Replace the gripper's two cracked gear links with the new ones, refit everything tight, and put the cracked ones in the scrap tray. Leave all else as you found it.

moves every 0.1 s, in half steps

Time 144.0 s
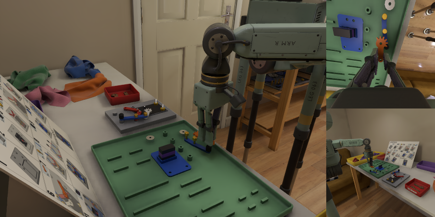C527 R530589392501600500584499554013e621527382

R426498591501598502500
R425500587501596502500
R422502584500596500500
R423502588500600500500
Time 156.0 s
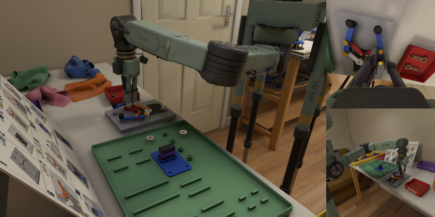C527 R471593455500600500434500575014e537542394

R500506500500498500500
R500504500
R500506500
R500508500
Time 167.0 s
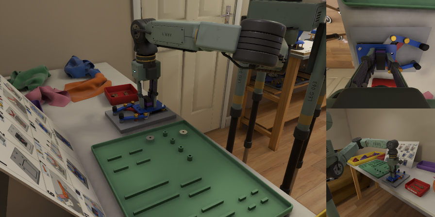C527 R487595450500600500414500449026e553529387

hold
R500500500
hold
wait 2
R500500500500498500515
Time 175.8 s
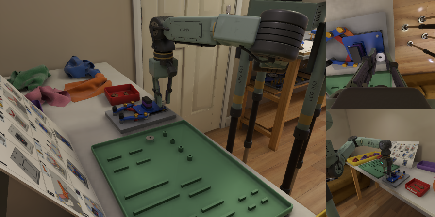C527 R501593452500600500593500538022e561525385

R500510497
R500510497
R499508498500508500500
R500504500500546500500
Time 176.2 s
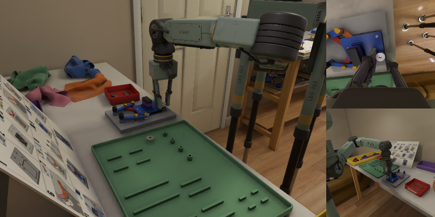C527 R501594452500600500595500532022e561526384

R500502497500588500500
R500502497500610500500e491544489
R499502498500618500500
R499502498500618500500
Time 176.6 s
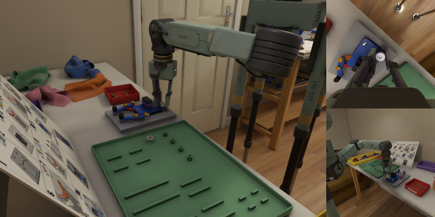C527 R501594452500600500590500457022e559533383

R499502498500618500500
R499502498500618500500
R502502499500614500500e493538495
R502502499500616500500
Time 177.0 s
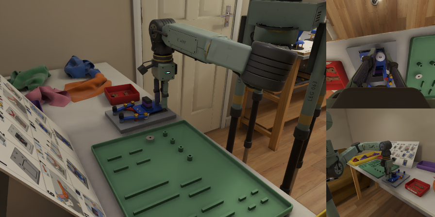C527 R501594452500600500530500404022e558540382

R500502497500616500500
R500502497500620500500
R500502497500616500500
R502502499500616500500e497512500
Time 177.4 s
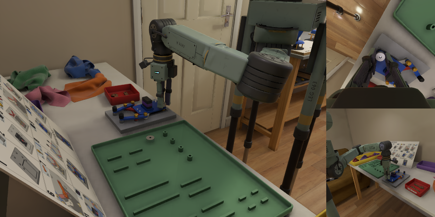C527 R501594452500600500449500414022e556546381

R502502499500618500500e500498500
R502504499499618498500
R500504497499618498500
R500504497499618498500e502498499
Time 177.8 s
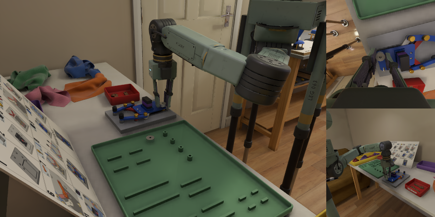C527 R501594452500600500402500480022e556547381

R500502497500618500500e506486500
R500502497500618500500
R502502496500618500500
R502502496498616501500e503492500
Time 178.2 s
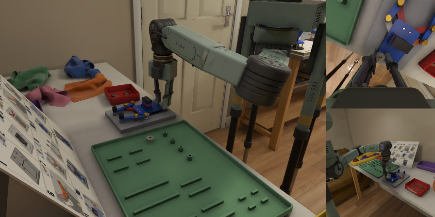C527 R501594452500600501420499560022e556548381

R502502496497618500500
R502502496497618500500
R502502496499616498500e500498500
R502502496500614500500e506484500
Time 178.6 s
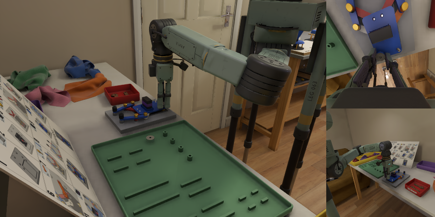C527 R501595452500600501491499600022e556547381

R500504497498618501500
R499504496498618501500
R499504496499602498514
R499504496499526498511
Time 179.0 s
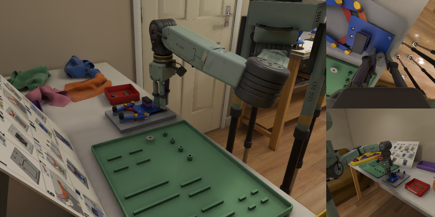C527 R501595452501600500560499580025e556549381

R500504497500440500500
R500500500498394501500
R500498500498386501500
R499498498500382500500
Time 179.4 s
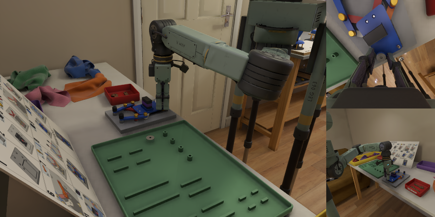C527 R501595452500600500491500600033e557545381

R499500498500384500500
R499498498500384500500
R498498501500382500500
R500500500501384502500
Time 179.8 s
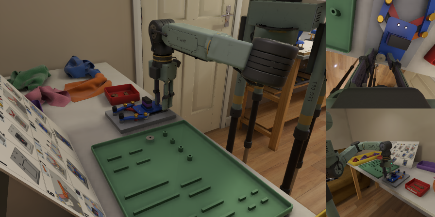C527 R501595452500600500420500560033e558538382

R500502500501386502500
R500500500500386500500
R499498498500382500500
R499498498500382500500
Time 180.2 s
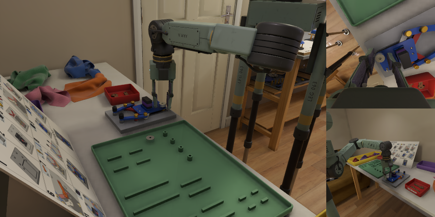C527 R501595451500600500402500481033e560530383

R500498500500384500500e505478503
R500500500500384500500e500502497
R501502502500382500500
R501502502500384500500e502500499
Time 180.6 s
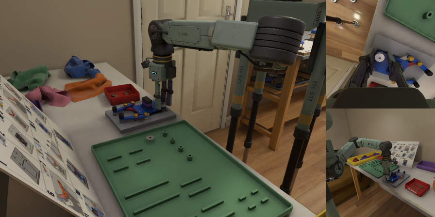C527 R501595452500600500449500414033e560527384

R500498500500384500500e502502499
R500498500500386500500e503496500
R500498500500386500500e500502500
R501500502500382500500e503496500
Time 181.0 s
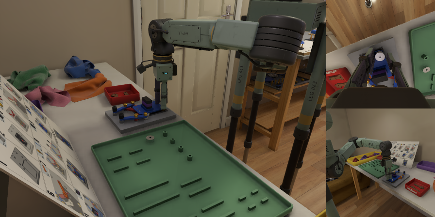C527 R501594452500600500528500404033e561527384

R502502499500384500500e500508497
R502500499500382500500e500500500
R500500500500384500500e499504498
R500500500500384500500e498500501
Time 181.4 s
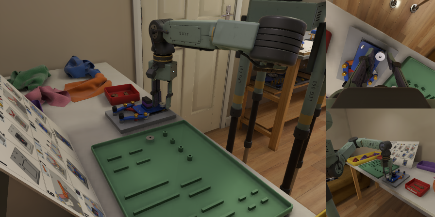C527 R501595452500600500590500457033e561527384

R501500502500386500500
R500500500500384500500e505468512
R500500500500392500500
R500500500500430500500
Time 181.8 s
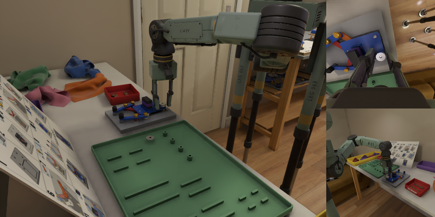C527 R501595452500600500594500533033e562522386

R500500500500472500500
hold
hold
R500500500500546500485
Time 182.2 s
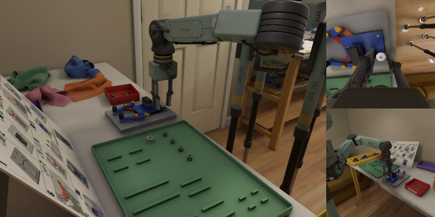C527 R501595452500600500593500536033e562521386

R500500500500592500500
R500500500500616500500e490548485
R498500501500618500500
R498500501500616500500
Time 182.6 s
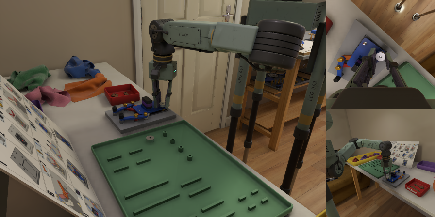C527 R501595452500600500591500457022e560529384

R498500501500618500492
R500500500500618500500
R500500500500614500500e490538495
R500500500500618500504
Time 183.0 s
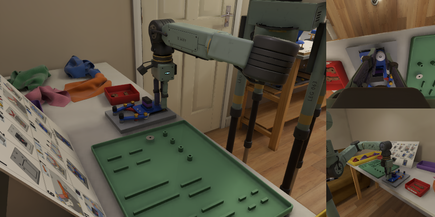C527 R501595452500600500529500404022e558536382

R502500499500616500500
R502500499500618500500
R503500500500616500500e493536495
R502500499500616500500
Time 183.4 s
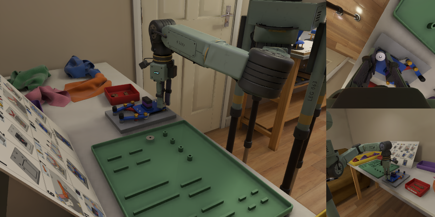C527 R501595452500600500448500415022e557544382

R502502499499614498500
R502502499497618500500
R500502497500616500500e503494500
R500502497500618500500
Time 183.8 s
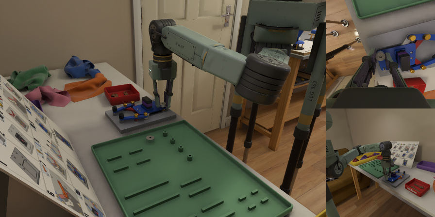C527 R501595452500600501402500482022e556547382

R500502497500616500500
R500502497498616501500e502500499
R500502497498614501500e506486498
R500502497498616501500
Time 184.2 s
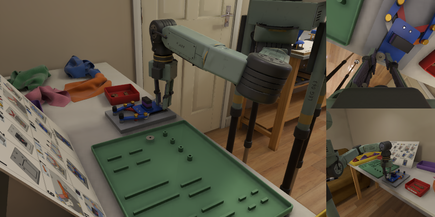C527 R501595452500600500420499560022e556547381

R500502497500616500500
R500500497500618500500e504492499
R500500497500616500500e506482500
R499500498498616501500
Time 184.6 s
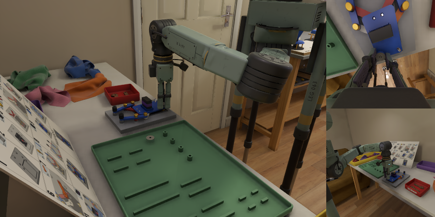C527 R501595452500600501490499600022e556546381

R500500500498618501500
R500500500500618500500
R500500500500608500500
R500500500500572500500
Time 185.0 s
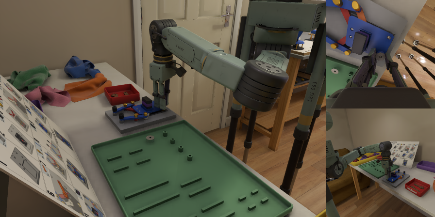C527 R501595452500600500565500576022e555551381

R500500500500520500515
R498500501500458500511
R498500501500410500500
R498498501500386500500
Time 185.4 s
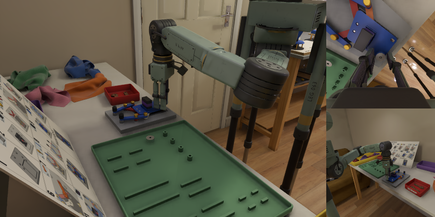C527 R501595452500600500533500594033e555549382

R500498500500384500500
R500500500500382500500
R500500500500384500500
R500500500500384500500e507476499
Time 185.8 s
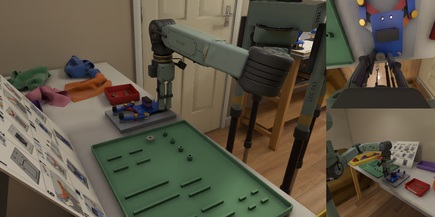C527 R501595452500600500452500588033e557543382

R499500498500384500500
R500500500500382500500
R500500500500384500500
R502500499500382500500
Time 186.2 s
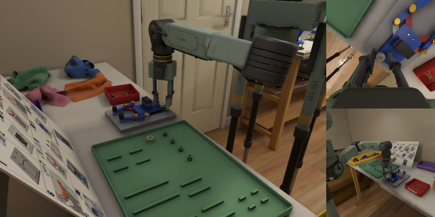C527 R501595452500600500403500523033e558537382

R500500497500384500500
R500500497500382500500
R500500500500384500500
R500498500500384500500
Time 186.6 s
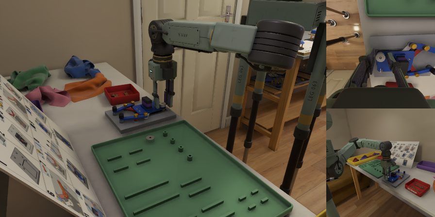C527 R501595452501600500418500443033e560529384

R500498500498384501500e504490502
R500500500500382500500e502502499
R501500502500386500500e499506498
R500500500500384500500e499504498
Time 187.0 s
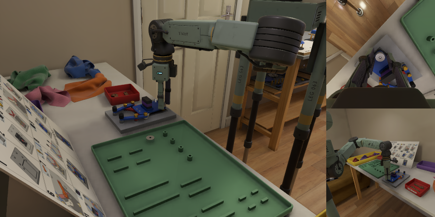C527 R501595452500600500487500401033e560527384

R500500500500386500500
R500500500500384500500e500500500
R503498500500382500500e501500502
R501500502500382500500e499506498
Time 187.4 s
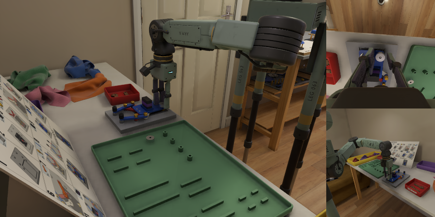C527 R501595452500600500565500424033e561527384

R500500500500386500500e500500500
R498500501500382500500e498498501
R500500500500382500500e498502501
R500500500500384500500e500494503
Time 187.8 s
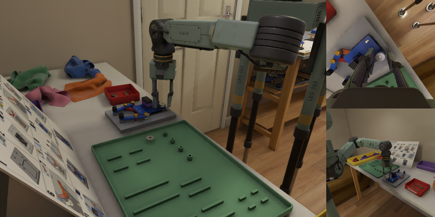C527 R501595452500600500600500497033e561527384

R501500502500390500500
R501500502500430500500
R500500500500472500500
hold
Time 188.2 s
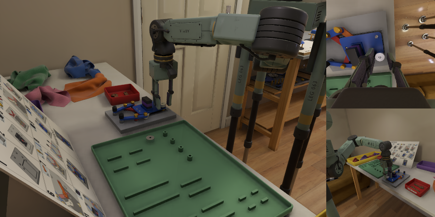C527 R501595452500600500592500538033e561523385

hold
R500500500500546500485
R500500500500594500500e492538488
R500500500500618500500
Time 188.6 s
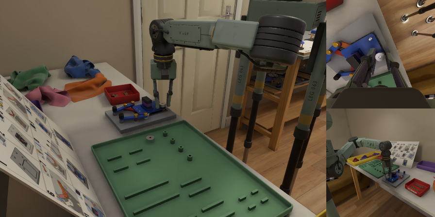C527 R501595452500600500600500496023e561527384

R500502497500614500500
R502502499500616500492
R502502499500618500500e491544492
R500502500499618498500
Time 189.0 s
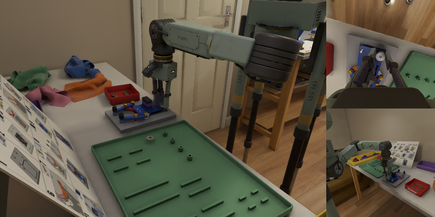C527 R501595452500600500565500424022e559535382

R501502502499616498504
R500502500500616500500
R500500500500616500500e492538497
R500500500500616500500
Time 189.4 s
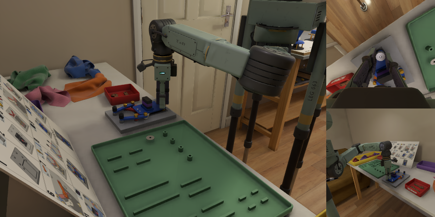C527 R501595452500600500487500401022e557542382

R500500500500616500500
R502500499500618500500
R502500499500618500500e498504501
R500500500500618500500e500490503
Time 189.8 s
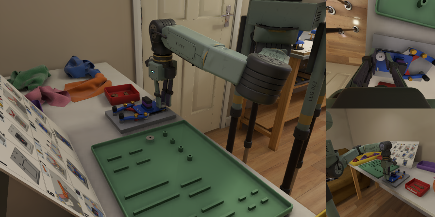C527 R501595452500600500418500443022e556547381

R500500500500616500500
R500500500500616500500e497508500
R502500499500616500500e501488502
R502500499500616500500
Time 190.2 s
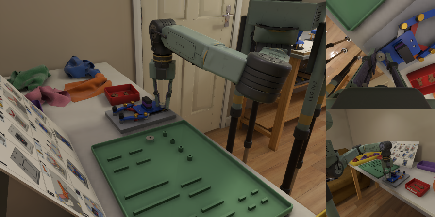C527 R501595452500600500402500522022e556546382

R502502499500618500500
R502500499500618500500e500502500
R502500499500616500500e506488498
R500500500500616500500
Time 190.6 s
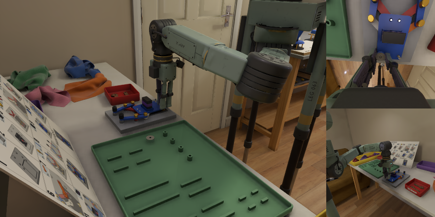C527 R501595452500600500451500587022e556546381

R500500500500618500500
R500500500500618500500e501490502
R500500500500618500500
R500500500500614500500
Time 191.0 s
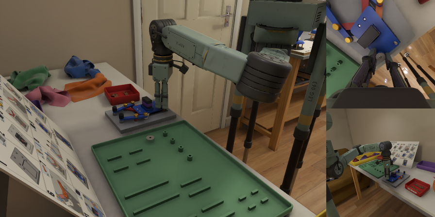C527 R501595452500600500532500595022e556546382

R500500500500608500500
R500500500500572500500
R500500500500522500515
R500500500500458500511
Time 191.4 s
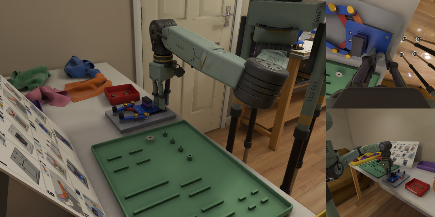C527 R501595452500600500565500576024e555549382

R498500501500410500500
R500500500500388500500
R500500500500384500500
R500500500501382502500
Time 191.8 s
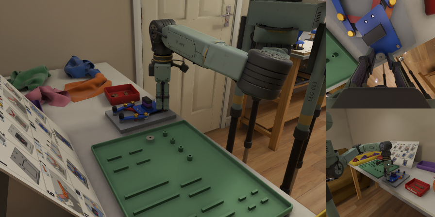C527 R501595452500600500491500600033e556544382

R497500500501382502500
R499500498500384500500
R499500498500382500500
R500500500500384500500
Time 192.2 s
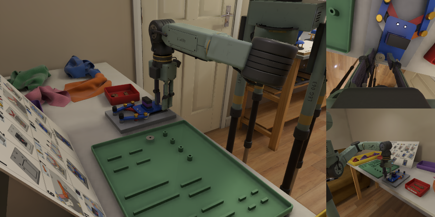C527 R501595452500600500420500560033e558537382

R500500500500384500500
R500500500500384500500
R502500499501384502500
R502500499501384502500
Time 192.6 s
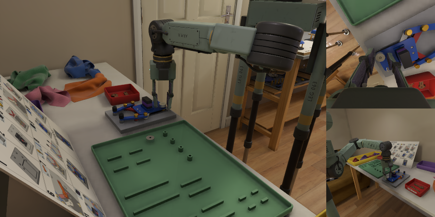C527 R501595452500600500402500482033e560530384

R502500499500384500500e504486502
R499500498500382500500e501492502
R499500498500382500500e500504497
R500500500500382500500e500506497
